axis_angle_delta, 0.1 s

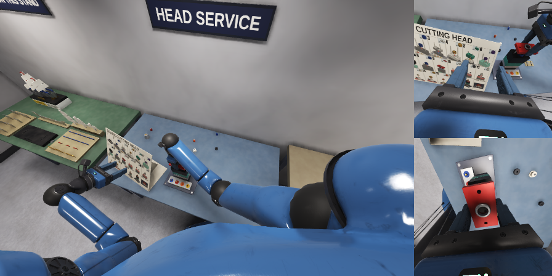R 496 58 1008, 1 0 -100, 85 -53 1, 56. L 491 341 1101, 61 -55 -57, -67 -74 0, 64. Base. Camera 102 -18 1745, 58 -14 -80, -24 -97 0

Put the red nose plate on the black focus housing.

right position: 0.0 0.0 -0.5; gripper: 4.6
left position: 0.0 0.0 0.0
base: 0.0 0.0 0.0
